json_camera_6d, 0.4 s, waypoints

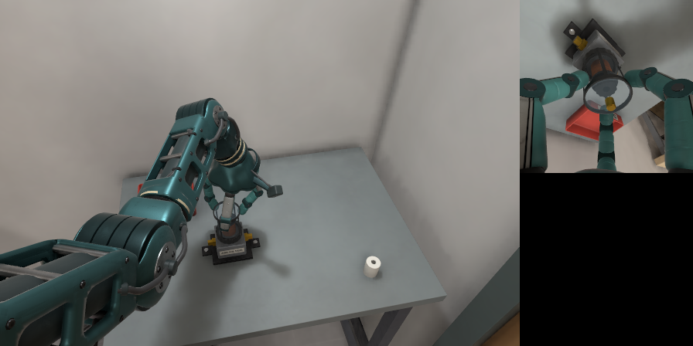R -66 82 749, -16 76 63, -89 17 -43, 48, tips 0 -32 151, 28 16 151, -29 16 152. Base. Camera 716, -1 -71 -71
{"arm": {"position": [-0.066, 0.082, 0.749], "rotation": [0.434, 0.629, -0.645, -0.886, 0.171, -0.431], "gripper": 0.048, "thumb": [0.000, -0.032, 0.151], "index": [0.028, 0.016, 0.151], "middle": [-0.029, 0.016, 0.152]}, "base": [0.000, 0.000, 0.000]}

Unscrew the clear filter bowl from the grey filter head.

{"arm": {"position": [-0.067, 0.080, 0.750], "rotation": [0.927, 0.258, -0.273, -0.371, 0.510, -0.776], "gripper": 0.033, "thumb": [0.000, 0.000, 0.135], "index": [-0.011, -0.007, 0.126], "middle": [0.011, -0.006, 0.125]}, "base": [0.000, 0.000, 0.000]}
